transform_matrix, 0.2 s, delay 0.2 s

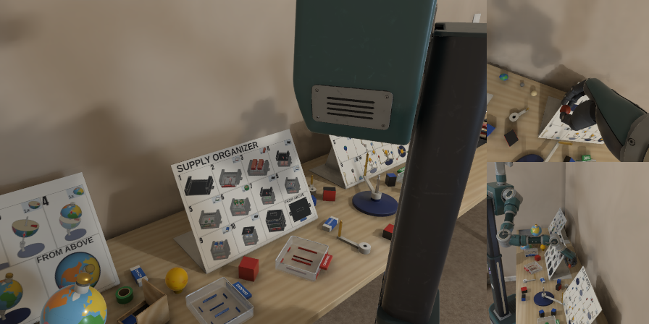R 197 -650 263, 0 0 -100, 72 -70 0, 14, tips 15 32 124, 24 60 125, 6 63 125, -10 43 56, -22 42 51. Base. Camera -46 606 709, 38 -81 -44, -91 -42 -2
matrix: 0.696 0.718 -0.004 0.197 0.718 -0.696 0.002 -0.650 -0.001 -0.005 -1.000 0.263; gripper: 0.014; thumb: 0.015 0.032 0.124; index: 0.024 0.060 0.125; middle: 0.006 0.063 0.125; ring: -0.010 0.043 0.056; little: -0.022 0.042 0.051
base: 0.000 0.000 0.000

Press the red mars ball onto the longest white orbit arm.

matrix: 0.498 0.867 -0.001 0.116 0.867 -0.498 0.000 -0.695 -0.001 -0.001 -1.000 0.217; gripper: 0.000; thumb: 0.016 0.050 0.118; index: 0.022 0.054 0.123; middle: 0.006 0.052 0.120; little: -0.021 0.041 0.052
